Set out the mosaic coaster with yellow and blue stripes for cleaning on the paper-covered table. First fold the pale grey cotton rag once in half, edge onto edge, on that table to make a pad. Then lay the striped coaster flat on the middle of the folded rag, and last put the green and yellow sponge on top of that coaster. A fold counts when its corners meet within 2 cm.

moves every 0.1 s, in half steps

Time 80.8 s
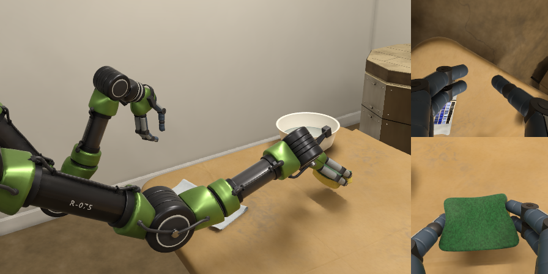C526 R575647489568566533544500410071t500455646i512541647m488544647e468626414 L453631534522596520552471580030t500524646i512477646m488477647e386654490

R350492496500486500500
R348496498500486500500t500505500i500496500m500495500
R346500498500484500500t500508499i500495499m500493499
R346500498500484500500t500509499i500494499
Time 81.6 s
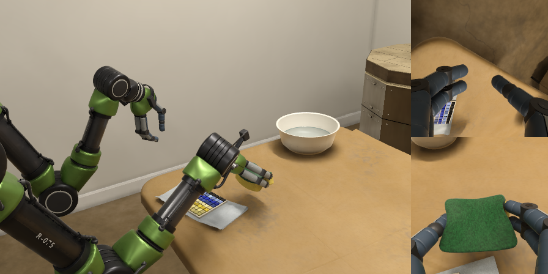C526 R520645488561565544559500419068t500456645i512540647m488543647e436651404 L453631534522596520552471580030t500524646i512477646m488477647e386654490

R346500498500484502500t500502500i500498500m500497500
R352506498500484500500
R366518497500486500500
R392536499500488500500i500499500
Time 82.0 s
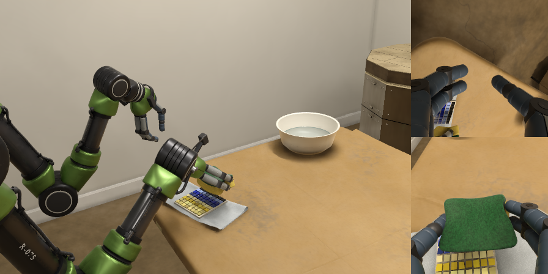C526 R494646488557565549566499425070t500455645i512540647m488544647e422657396 L453631534522596520552471580030t500524646i512477646m488477647e386654490

R424552499t500503500m500497500
R456556499
R480546499
R492530499
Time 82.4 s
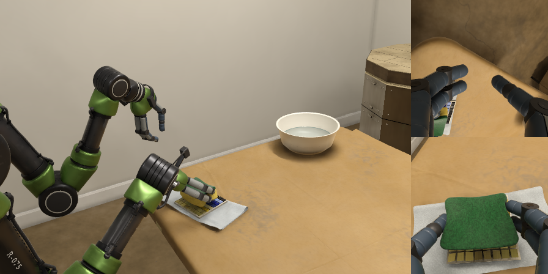C526 R484655488556566551568500427071t500454645i512541647m488544647e414659390 L453631534522596520552471580030t500524646i512477646m488477647e386654490

R496518500
R498510500
hold
hold
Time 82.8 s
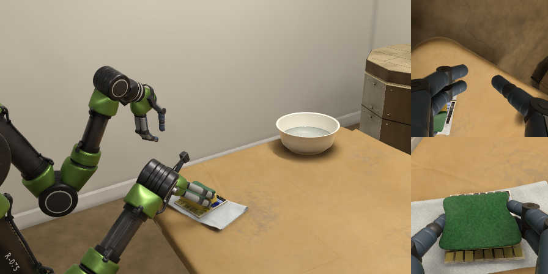C526 R484658488555566551568500427072t500454645i512542647m488544647e413659389 L453631534522596520552471580030t500524646i512477646m488477647e386654490

hold
hold
hold
R500500500
R502500500
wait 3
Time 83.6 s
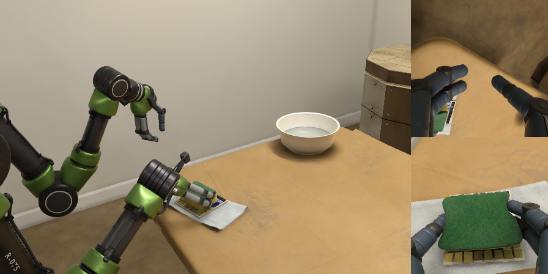C526 R484658488555566551568500427072t500454645i512542647m488544647e413659389 L453631534522596520552471580030t500524646i512477646m488477647e386654490

Rt500503500m500497500
Rt500497501i500503501m500503501
Rt500485502i500517502m500515502
Rt500480501i500525500m500520500
Rt500479499i500522499m500520499
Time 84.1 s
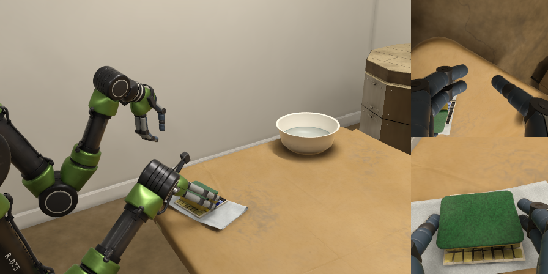C526 R484658488555566551568500427106t500437647i512561648m488560648e413659389 L453631534522596520552471580030t500524646i512477646m488477647e386654490

Ri500515498m500515498
Rt500493499i500507499m500508499
Rt500498500
hold
R498498498
R498496498
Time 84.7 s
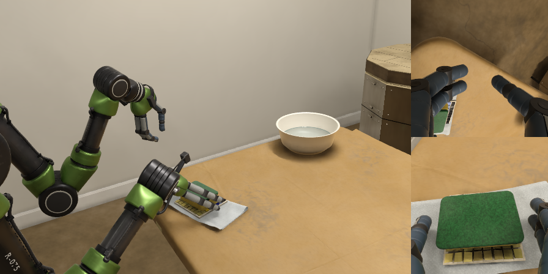C526 R484658488555566551568500427126t500427646i512572647m488571647e413659389 L453631534522596520552471580030t500524646i512477646m488477647e386654490

hold
R498494498
R496492496
R494484496
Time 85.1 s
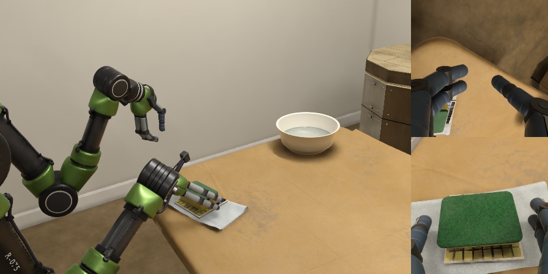C526 R484657488555566551568500427126t500427646i512572647m488571647e413659389 L453631534522596520552471580030t500524646i512477646m488477647e386654490

R491472491
R485456487
R482440475
R482426465
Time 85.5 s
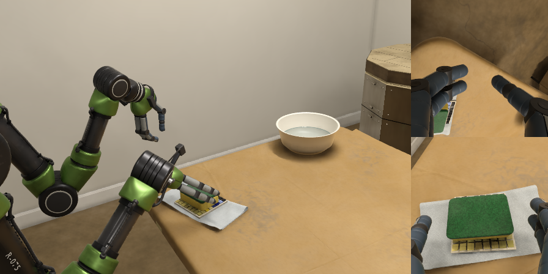C526 R481649485555566551568500427126t500427646i512572647m488571647e413659389 L453631534522596520552471580030t500524646i512477646m488477647e386654490

R498424444
R517430423
R536446406
R549460397
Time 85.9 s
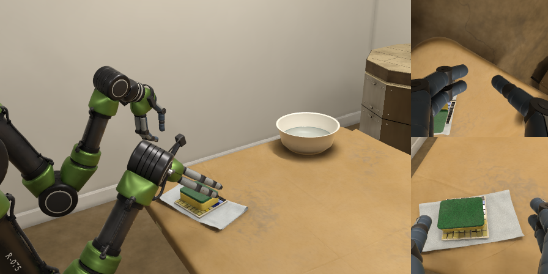C526 R485638472555565552568500427126t500427646i512572647m488571647e416659389 L453631534522596520552471580030t500524646i512477646m488477647e386654490

R555468395
R557470395
R554474403
R548476413
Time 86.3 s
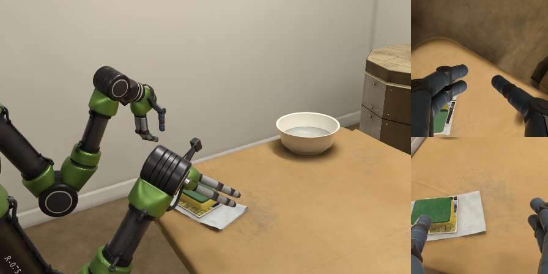C526 R494633454555565552568500427126t500427646i512572647m488571647e420659387 L453631534522596520552471580030t500524646i512477646m488477647e386654491

R539480428
R530484444
R518490467
R507496484
